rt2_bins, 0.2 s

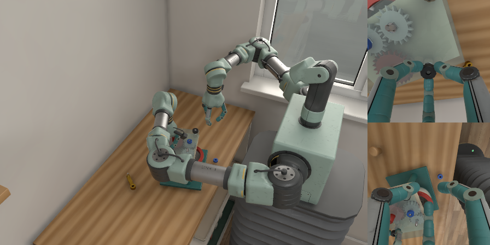R 414 -202 1085, 0 0 -100, -86 50 0, 36, tips 0 -26 146, 22 13 146, -23 13 147. L 534 2 1038, 0 0 -100, -34 94 0, 23, tips 0 19 146, 17 -9 146, -17 -10 146. Base. Camera 34 899 2039, 33 -69 -64, -90 -43 0

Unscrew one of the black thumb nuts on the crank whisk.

0 128 128 128 128 128 128 191 128 128 128 128 128 128 128 128 128 128 128 128 128 128 63 208 128 131 129 131 126 129 125 126 129 128 128 128
